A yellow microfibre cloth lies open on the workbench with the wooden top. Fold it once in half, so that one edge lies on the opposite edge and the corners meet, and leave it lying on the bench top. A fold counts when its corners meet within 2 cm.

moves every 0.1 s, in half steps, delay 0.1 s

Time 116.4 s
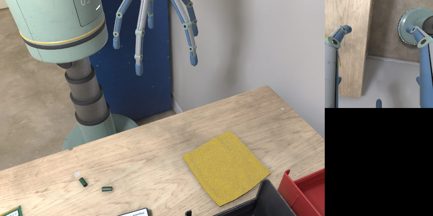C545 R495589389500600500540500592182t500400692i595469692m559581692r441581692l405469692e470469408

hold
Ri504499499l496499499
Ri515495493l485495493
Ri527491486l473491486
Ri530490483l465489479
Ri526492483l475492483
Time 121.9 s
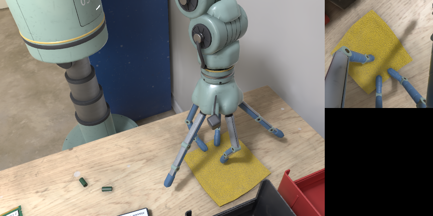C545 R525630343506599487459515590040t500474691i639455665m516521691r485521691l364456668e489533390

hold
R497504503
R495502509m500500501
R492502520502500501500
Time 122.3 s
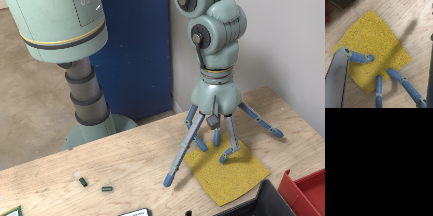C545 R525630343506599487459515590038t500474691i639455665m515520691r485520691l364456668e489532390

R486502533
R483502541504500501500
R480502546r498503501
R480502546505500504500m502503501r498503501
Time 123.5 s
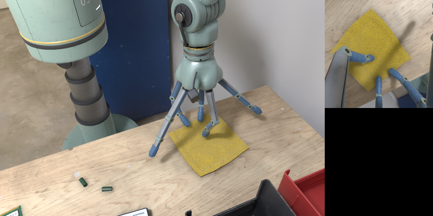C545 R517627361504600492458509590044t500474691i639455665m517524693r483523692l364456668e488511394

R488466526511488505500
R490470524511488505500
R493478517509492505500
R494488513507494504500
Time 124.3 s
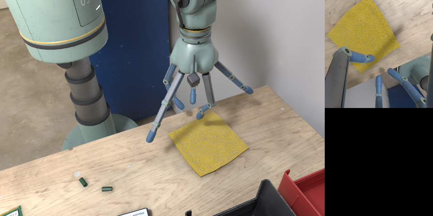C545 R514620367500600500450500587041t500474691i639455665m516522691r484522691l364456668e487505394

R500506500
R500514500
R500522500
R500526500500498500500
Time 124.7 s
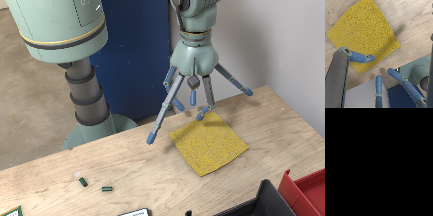C545 R514623367500600500450500587041t500474691i639455665m516522691r484522691l364456668e488507394

R500530500
R500530500
R498528499
R498524499
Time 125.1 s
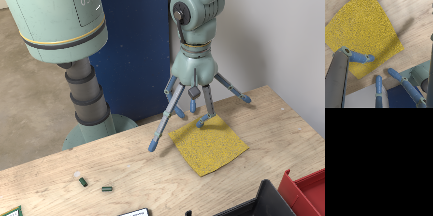C545 R514628367500600500449500586041t500474691i639455665m516522691r484522691l364456668e488512394

R500518500
R499512502
R499506502
Rt500499501
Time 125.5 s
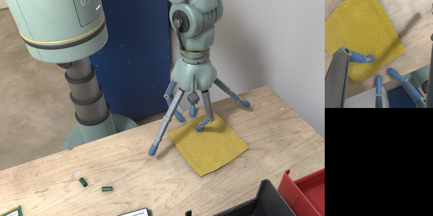C545 R514631367500600500449500586040t500474691i639455665m516522691r484522691l364456668e488515393

hold
hold
R502506499t500503501m497496500r503496500l498499498
R504506493
R505504491t500503501m497496500r503496500
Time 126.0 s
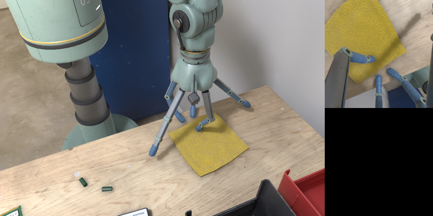C545 R514631366501600499449501586035t500477691i639455665m514520691r486520691l364456668e488515393

R505504491t500503501m497496500r503496500
R507504492t500503501m497496500r503496500
R507504492t500502501m497496500r503496500
R507504490t500502501m497496500r503496500
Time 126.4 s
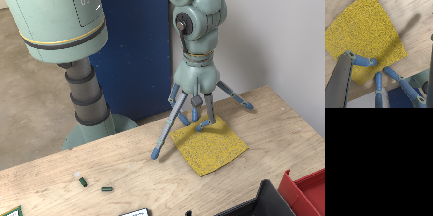C545 R515631364500600500449500586021t500485690i639455665m511515691r489515691l363456667e488517392

R507504490t500502501m497496500r503496500
R504504493t500501502m497496500r503496500
Rt500501502m497496500r503496500
Rt500502501m497496500r503496500
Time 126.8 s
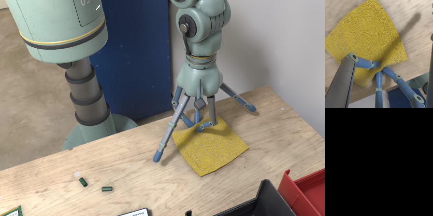C545 R516631362500600500449500586010t500491690i639455665m508510692r493510692l363456667e489519392

Rt500503501m497495500r503495500
Rt500503501m496495500r504495500
Rt500504500m496494499r504494499
R499500502t500500499m495493498r505493498
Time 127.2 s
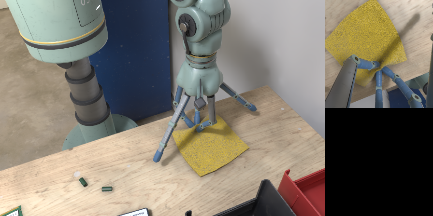C545 R516631362501600500449501586007t500492692i639455665m506509693r494509693l363456667e489519392

R499492502m497496498r504495498
R500482500t500518492i496501504m489485492r511485492l501500500
R501472496t500535482i491503508m481474483r519474483l505501504
R505464491t500545472m475466475r524466475l508503507
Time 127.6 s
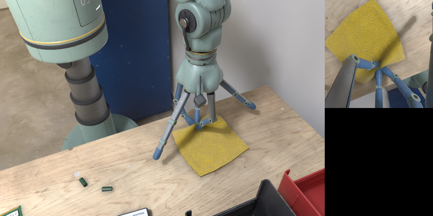C545 R516627362500600500449500586002t500493691i635456669m505506692r496506692l369457672e488515392

R511460485i491503507l507502506
R516464474i491503507m476467476l505502504
R518472470i491503507r524467476l504501503
R513484477i490503506l504501503
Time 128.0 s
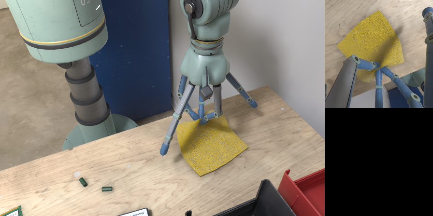C545 R519620357500600500449500586001t500494691i623460678m504506692r496506692l377460679e489514390

Ri490503506
Ri490503506
Ri490503505l501500501
Ri492503504
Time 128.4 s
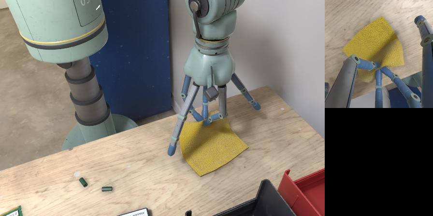C545 R520619357500600500449500586001t500494691i610464686m504506692r496506692l380461681e489515390

Ri494502503
Ri496501502
hold
hold
hold
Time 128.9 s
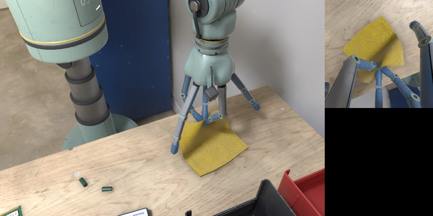C545 R520619357500600500449500586001t500494691i603467689m504506692r496506692l381461682e489515390

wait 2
R505500491498500499500
R508500481494500498500
R512504474493500496500
R516508469491500495500
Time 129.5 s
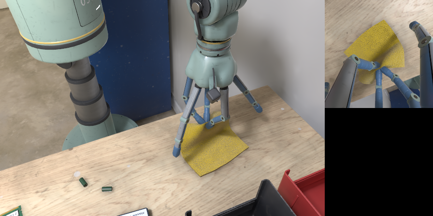C545 R521619353502600497449503586001t500494691i603467689m504506692r496506692l381461682e489517390

R516516467491500495500
R515526473491500495500
R511530478491500495500
R510526482493500496500
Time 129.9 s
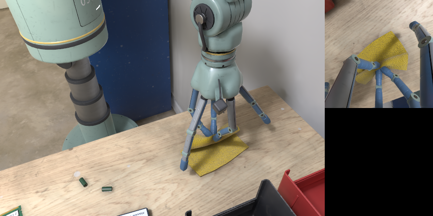C545 R525624347505600491449510586001t500494691i603467689m504506692r496506692l381461682e489525389

R505522489497500497500
R504516493
hold
hold
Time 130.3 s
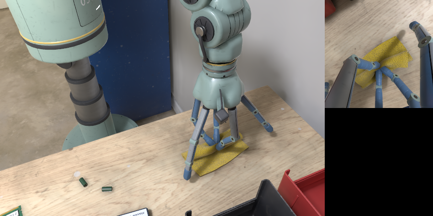C545 R526627345506599490449511585001t500494691i603467689m504506692r496506692l381461682e488531389

hold
hold
hold
hold
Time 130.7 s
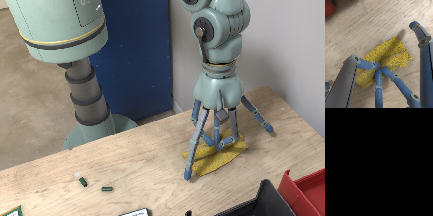C545 R526627345506599490449512585001t500494691i603467689m504506692r496506692l381461682e489531389

Rt500538476i503499498m479471479r521471479l499500499
Rt500519489i517495491m490486490r510486490l491497493
Rt500494498i520493488m503504498r497505498l485495488
Rt500485501i525492483m508511500r492511500l484495486
Rt500484502i520493484m509512501r491513501l489497490
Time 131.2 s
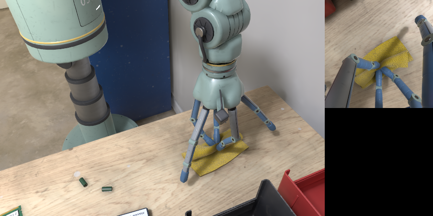C545 R526627345506599490449512585007t500490689i621461679m506508690r494508690l369458673e489530389

Ri513496490r494509501
Rt500498500i506498495m502502500r498502500
hold
R500496500t500495500m503505500r497505500
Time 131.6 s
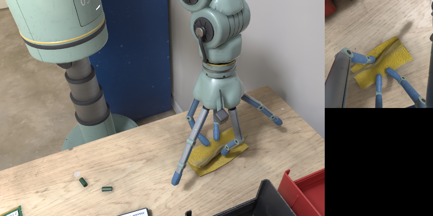C545 R526627345506599490449512585033t500477691i638455666m513518691r487518691l362455665e489530389

R498488499t500489500m507509500r493510500
R498476501t500484500m509513500r490513500
R499462502t500483500m510514500r490514500
R498450506t500483500m510514500r490514500
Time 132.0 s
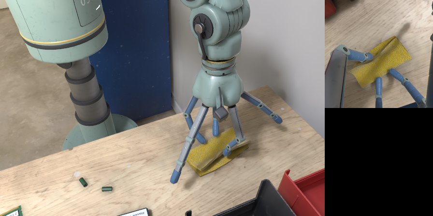C545 R526625345506599490449512585055t500466691i638455666m520527691r480527691l362455665e489526389

R496436505t500484500m510514500r490514500
R493426508t500485500m510514500r490513500
R496420507t500490500
R498426508
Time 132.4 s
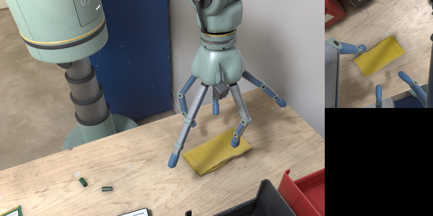C545 R525612347507599489450513585099t500444692i638455666m533545691r467545691l362455665e488511390

R498432506m501501500
R498448506
R499462504
R499480502
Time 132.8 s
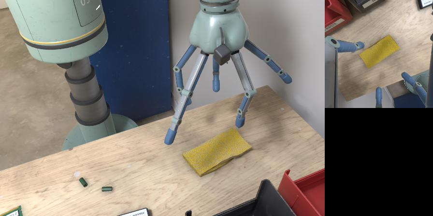C545 R524598348507599489450513585109t500439691i638455666m536550691r464549691l362455665e487498392

hold
R500500500
hold
hold
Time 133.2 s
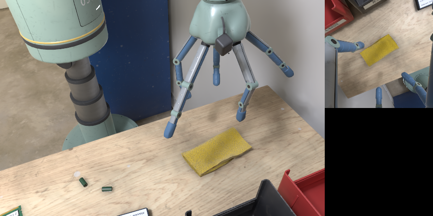C545 R524595348506599490449512585109t500439691i638455666m536550691r464549691l362455665e487496392

hold
hold
hold
hold
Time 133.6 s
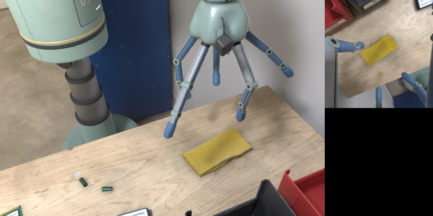C545 R524595348506599490449512585109t500439691i638455666m536550691r464549691l362455665e487497392

hold
hold
hold
hold
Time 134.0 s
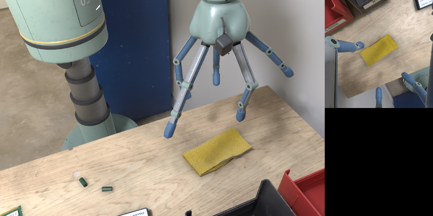C545 R524595348506599490449512585109t500439691i638455666m536550691r464549691l362455665e487497392

done
